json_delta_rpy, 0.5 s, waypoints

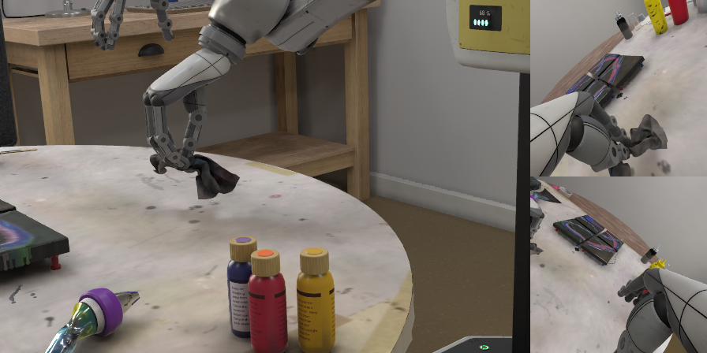R 548 -439 213, 0 0 -100, 100 0 0, 104, tips 9 -10 133, 25 112 135, 7 113 135, -11 113 131. L 685 -123 84, 0 0 -100, -95 31 0, 0, tips 17 -43 134, 26 -56 136, 5 -53 136, -11 -52 131. Camera 1280 833 357, -59 -76 -26, -78 62 -5

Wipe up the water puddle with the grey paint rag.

{"right": {"position": {"x": -0.3, "y": -0.1, "z": -0.1}, "rotation": {"roll": -0.1, "pitch": -0.1, "yaw": 0.0}}, "left": {"position": {"x": 3.1, "y": 7.9, "z": 0.9}, "rotation": {"roll": 0.0, "pitch": -0.4, "yaw": 1.0}, "thumb": {"thumb_x": 3.3, "thumb_y": -26.6, "thumb_z": -11.8}, "index": {"index_x": -4.8, "index_y": 17.3, "index_z": -7.4}, "middle": {"middle_x": 0.2, "middle_y": 9.4, "middle_z": -5.0}, "ring": {"ring_x": 0.0, "ring_y": 0.1, "ring_z": 0.0}}}
